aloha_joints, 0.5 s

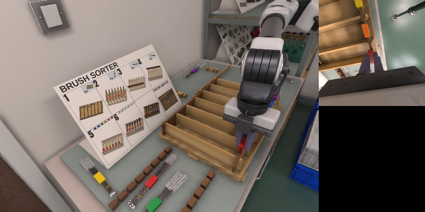R joints 17 108 -90 120 -74 81 11, 540 289 916, 0 0 -100, -100 0 0, 12. Torso joints 596. Base. Camera 455 673 1308, 58 -57 -58, -75 -65 -10
[0.300, 1.888, -1.578, 2.091, -1.294, 1.409, 0.198, 0.11, 0.596, 0.000, 0.000, 0.000]

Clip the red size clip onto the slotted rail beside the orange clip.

[0.304, 1.889, -1.583, 2.101, -1.305, 1.403, 0.204, 0.00, 0.596, 0.000, 0.000, 0.000]
